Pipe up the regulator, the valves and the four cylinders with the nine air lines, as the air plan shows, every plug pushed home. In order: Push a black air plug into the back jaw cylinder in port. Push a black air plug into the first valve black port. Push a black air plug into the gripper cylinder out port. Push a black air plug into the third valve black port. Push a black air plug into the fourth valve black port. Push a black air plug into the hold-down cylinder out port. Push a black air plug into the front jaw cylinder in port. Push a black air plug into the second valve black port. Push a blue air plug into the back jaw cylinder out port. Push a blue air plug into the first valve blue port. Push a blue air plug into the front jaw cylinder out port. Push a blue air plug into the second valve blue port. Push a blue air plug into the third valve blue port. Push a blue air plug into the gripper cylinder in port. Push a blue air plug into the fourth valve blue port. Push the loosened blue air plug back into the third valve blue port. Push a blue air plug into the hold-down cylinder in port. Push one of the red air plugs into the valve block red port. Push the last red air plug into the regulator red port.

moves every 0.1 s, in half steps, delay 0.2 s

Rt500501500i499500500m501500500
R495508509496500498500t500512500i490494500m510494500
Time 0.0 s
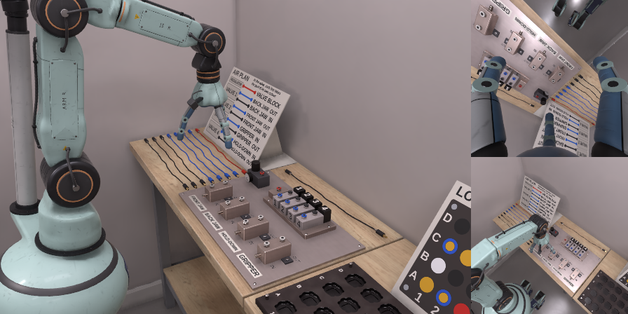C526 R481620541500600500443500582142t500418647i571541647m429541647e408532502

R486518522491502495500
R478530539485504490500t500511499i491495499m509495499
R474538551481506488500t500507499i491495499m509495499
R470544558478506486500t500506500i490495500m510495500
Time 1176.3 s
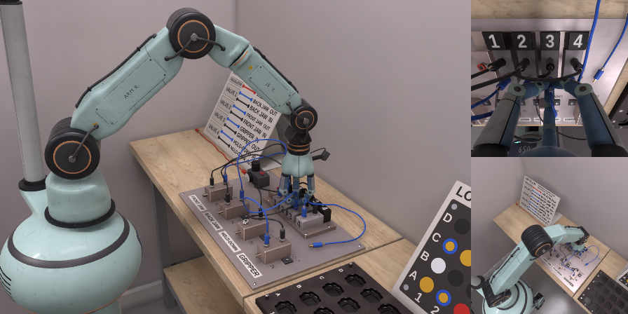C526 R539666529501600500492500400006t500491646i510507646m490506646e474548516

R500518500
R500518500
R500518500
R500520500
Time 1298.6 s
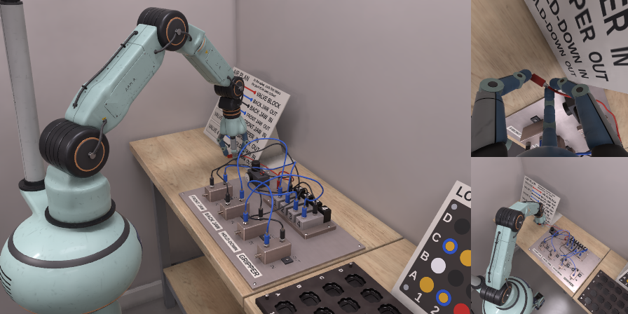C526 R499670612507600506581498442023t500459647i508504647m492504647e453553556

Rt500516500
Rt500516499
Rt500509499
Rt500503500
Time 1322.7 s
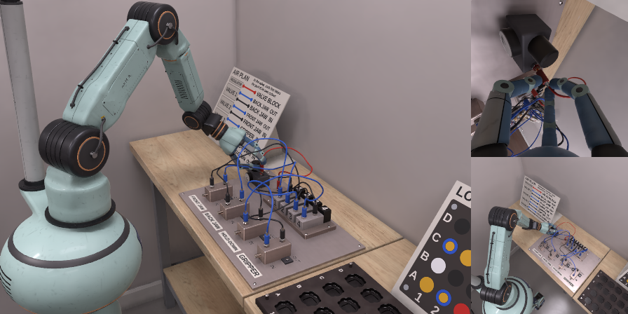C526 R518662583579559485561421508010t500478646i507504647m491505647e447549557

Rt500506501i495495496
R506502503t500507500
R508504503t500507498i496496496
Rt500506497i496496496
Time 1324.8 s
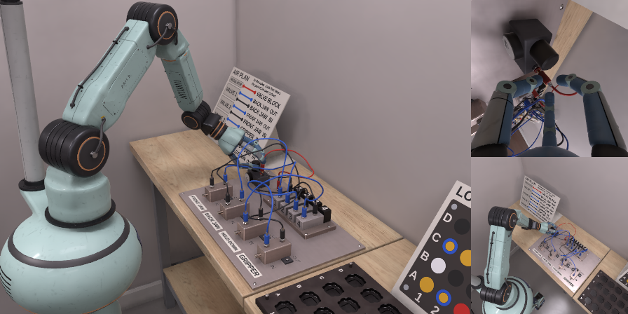C526 R518663584576563485564424506026t500479647i518510647m482511646e447548556

R504500500505502528500
R504500500505502528500
R504502500507502527500
R504500498507502527500
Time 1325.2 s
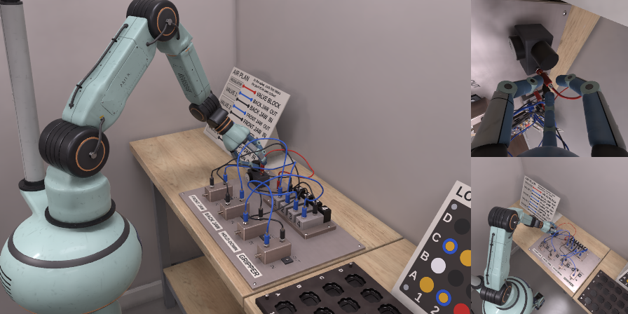C526 R518663584565575487576435503025t500480647i518510647m482511646e448545552

R504500498507502527500
R506502499507502527500
R506502499507502527500
R504502500507502527500
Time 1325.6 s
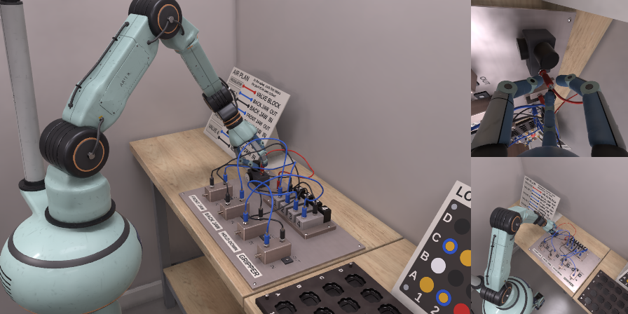C526 R519664583546588490589454498025t500480647i518510647m482511646e451544547

R504502500505502528500
R504504500505502530500
R504504500507502529500
R504502498507502527500
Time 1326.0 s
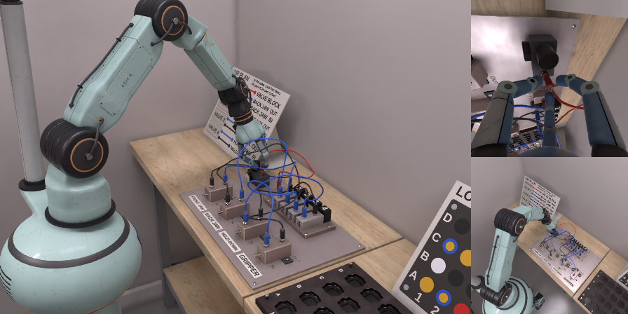C526 R519665583530595493595470495025t500480647i518510647m482511646e456545545

R504504498507502527500
R504504500507502527500
R504502500504502522500
R500502500504502514500
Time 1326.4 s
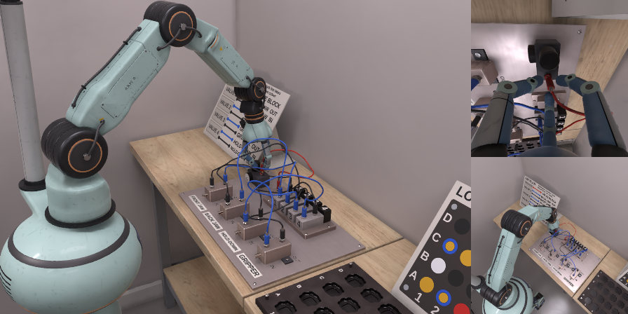C526 R519665583509600498599490493025t500480647i518510647m482511646e462549543

R500502500503500508500
hold
hold
hold
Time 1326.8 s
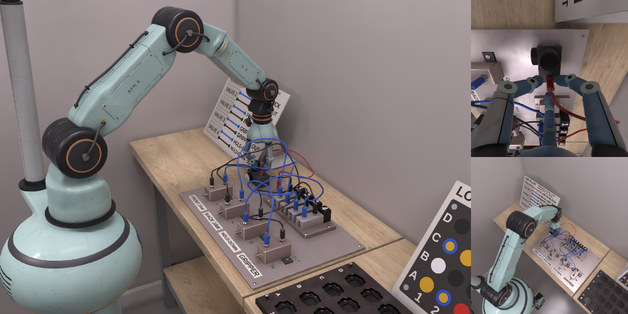C526 R519666584500600500600500492025t500480647i518510647m482511646e464551542

hold
Rt500506500i495497500m504498501
hold
Rt500506500i495497500m504497500
Rt500506500i495497500m505496500
Rt500506500i495497500m505496500
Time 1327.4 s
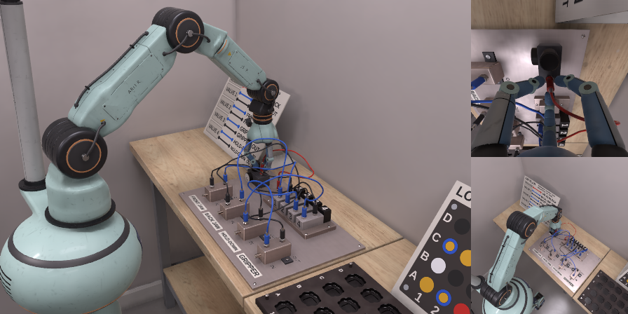C526 R519666583500600500600500492017t500485647i514508647m485509647e464551542

Rt500506500i495497500m505497500
Rt500502499i497499499m503499499
Rt500510494i486492491m514492491
Rt500519487i475486481m525486481
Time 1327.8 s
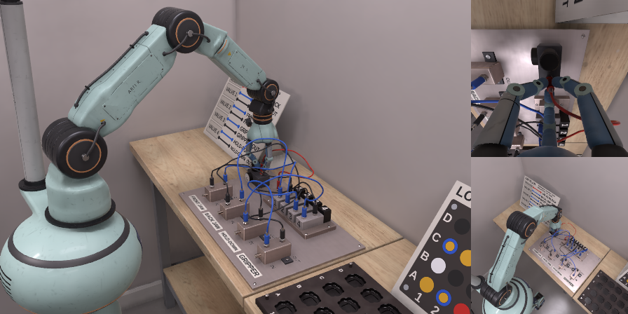C526 R519666583500600500600500492009t500489648i511506648m488507648e464551542

Rt500525483i469482473m532482473
R498498500m531483475
Rt500523485i470483475
R496498500
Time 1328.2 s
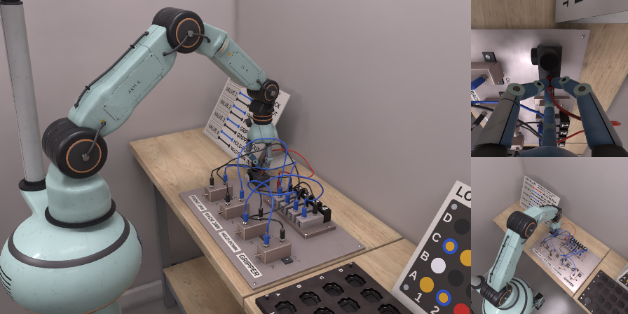C526 R519666583500600500600500492006t500491646i510506647m489506646e464551542

R496498502
R496498502
hold
hold
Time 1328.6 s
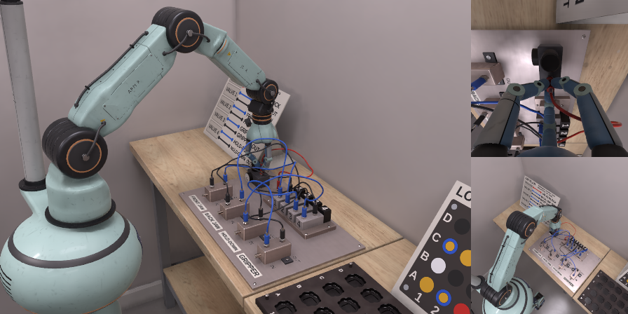C526 R519666584500600500600500492006t500491646i510506647m489506646e463551542

hold
R498500500
R498502500
R498506500
R498508500
R498510500
R498512500
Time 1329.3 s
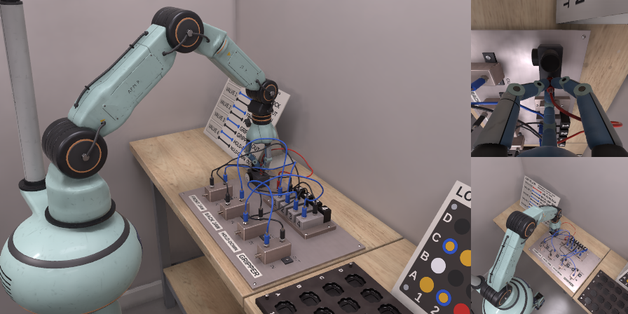C526 R519666584501600500600499492006t500491646i510506646m489506646e464551543

R498514500
R498516500
R498518500
R498518500
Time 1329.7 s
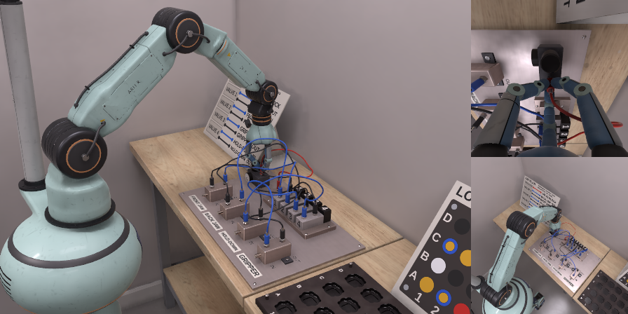C526 R519667584501600500600499492005t500491646i510506646m489506646e464551543

R498516500
R498518500
hold
hold
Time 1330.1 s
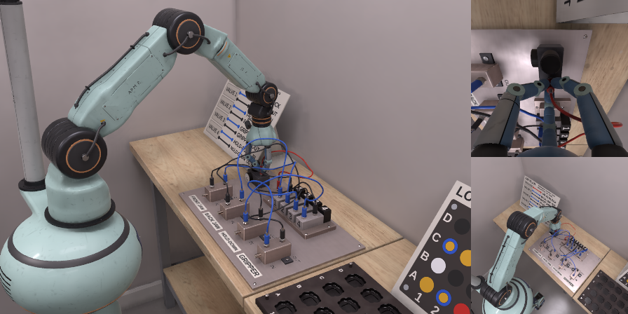C526 R519668583501600501600499492005t500491646i510505646m489506646e464552543

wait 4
R498514502
R498510502
R498508502
R498504502
R498500502
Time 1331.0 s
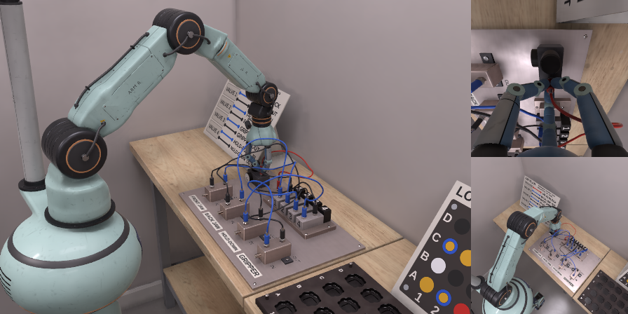C526 R519668583501600500600499492005t500491646i510505646m489506646e464552543

R500496502
R500494502
R498492502
R498490502
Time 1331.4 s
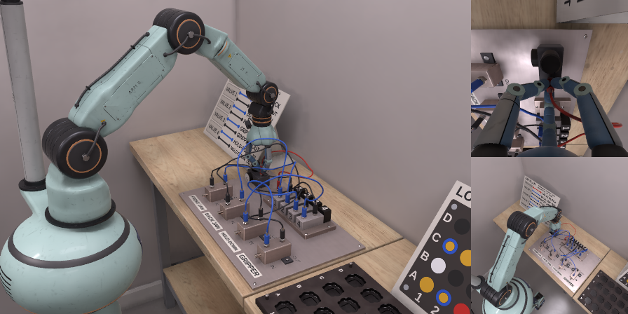C526 R519668583500600500600500492006t500491646i510505646m489506646e464552543

hold
hold
hold
hold
R500496500t500512493i483491489m517491489
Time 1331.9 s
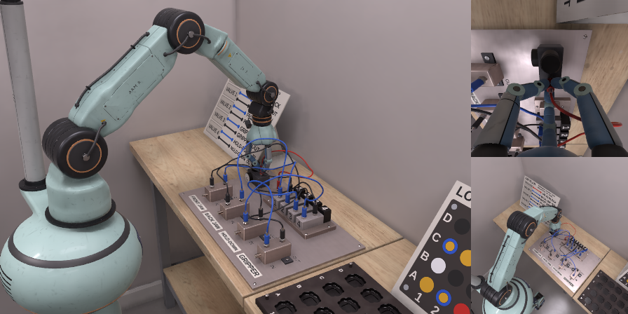C526 R519667584500600500600500492006t500491646i510505646m489506646e464551543

R500500500t500501500i499500500m501500500
Rt500498500i502501500m498501500
Rt500496500i503502500m497502500
Rt500491499i507504499m493504499
Rt500490500i507504499m493504499
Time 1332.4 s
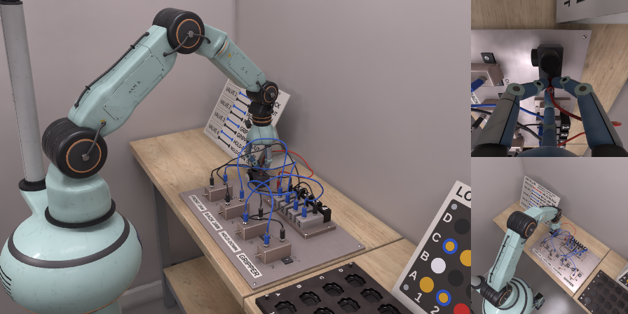C526 R519667584500600500600500492010t500489646i512507647m487507647e464551543

R498498500t500493500i505503500m496502500
R498494500m499501500
R500490500
R500488500
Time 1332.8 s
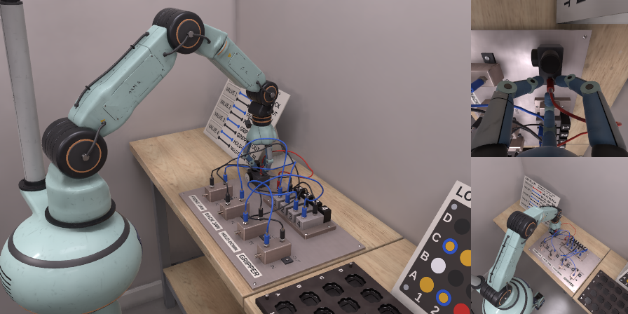C526 R519667584500600500600500492026t500480646i518511646m481511646e464551543

R500486500i499500500
R500486500
R500488500
R500492500
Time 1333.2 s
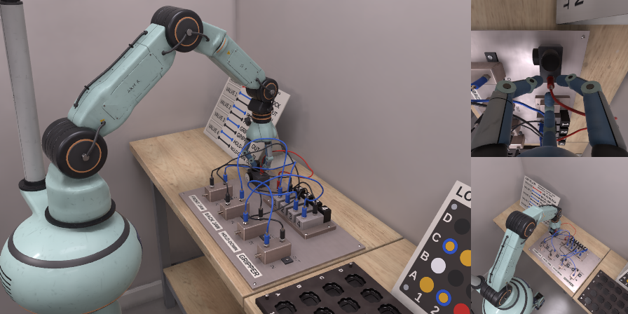C526 R519664584500600500600500492026t500479646i518511646m481511646e463550542

hold
hold
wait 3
R500490500
R498478500
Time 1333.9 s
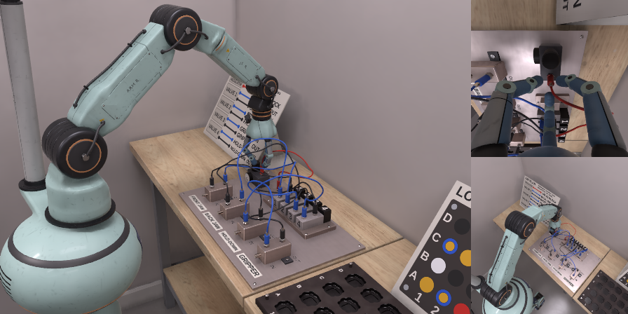C526 R519663584500600500600500492025t500479646i518511646m481511646e462549542

R488470501
R476468503
R470468503
R466470502
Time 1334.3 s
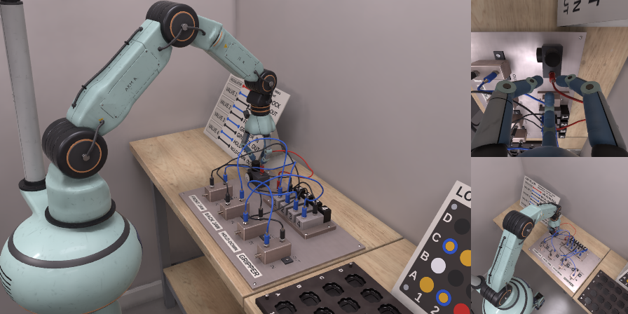C526 R516657584500600500600500492025t500479646i518511646m481511646e459545540

R468470504
R472468503
R474468503
R474468501
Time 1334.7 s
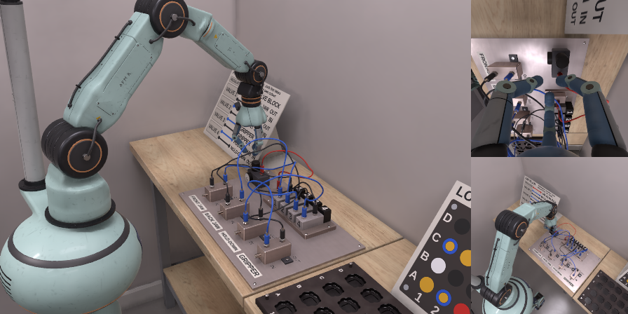C526 R509650585501600500600499492025t500479646i518511646m481511646e454540539

R474466501
R474466501
R480472502
R486482502
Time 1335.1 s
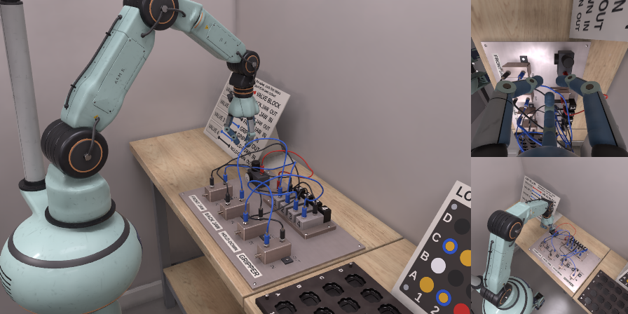C526 R504643585500600500600500492025t500479646i518511646m481511646e448535536

R494492501
hold
hold
hold
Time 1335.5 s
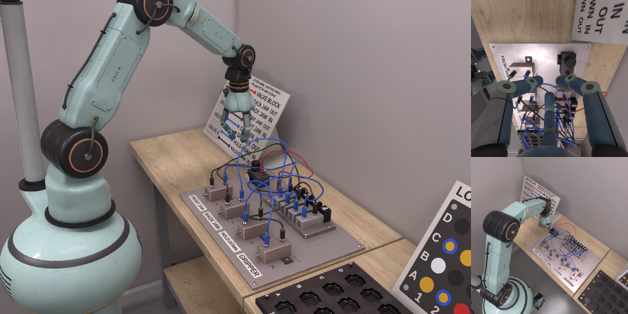C526 R502641585500600500600500492025t500479646i518511646m481511646e447533535

R492488497t500493500i506503500m495503500
R481476492t500481500i517509500m484509500
R472462487t500471501i526515500m475515500
R470452483t500464500i533519500m468518500
R468448481t500462500i535520500m466520500
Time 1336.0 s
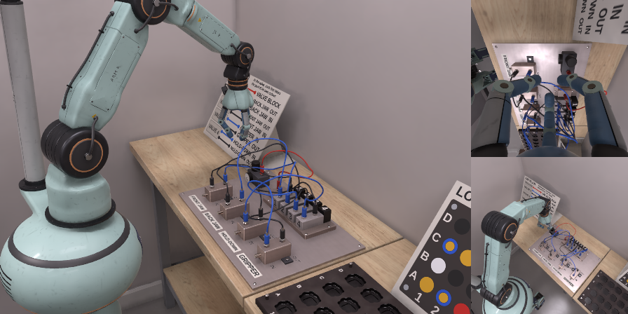C526 R499637584500600500600500492046t500468646i526515647m473515647e443530533

R468448481t500469500i527515500m473515500
R468450483t500479500i520511499m481511500
R470452485t500491500m489506499
R475460489t500496499m495503499
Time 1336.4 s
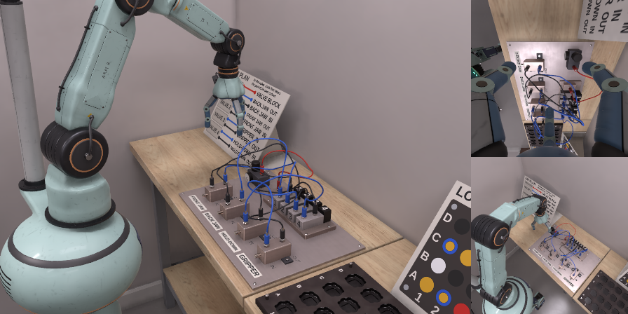C526 R492626580501600501600499492132t500424647i564537648m436537647e435524526

R483474494
R492488497
hold
hold
